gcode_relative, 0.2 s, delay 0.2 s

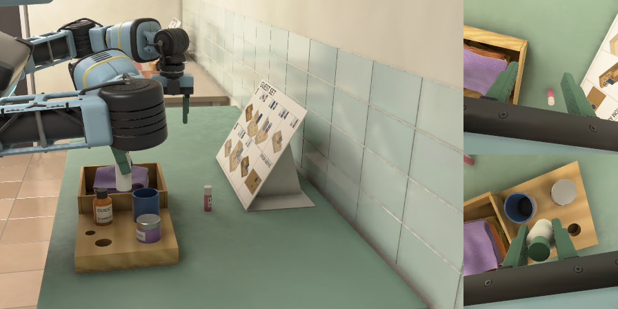R 382 -7 990, 29 -4 -95, -13 -99 0, 32. L 519 297 1004, -1 1 -100, 100 0 -1, 61. Base. Camera 352 -1108 1391, 22 92 -33, 97 -23 2

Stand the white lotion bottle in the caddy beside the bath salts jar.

T1 G91 G1 X0.0 Y0.0 Z0.0 A0.0 B0.0 C0.0 S22.1
M100 (base) -35.0 0.8 -3.1
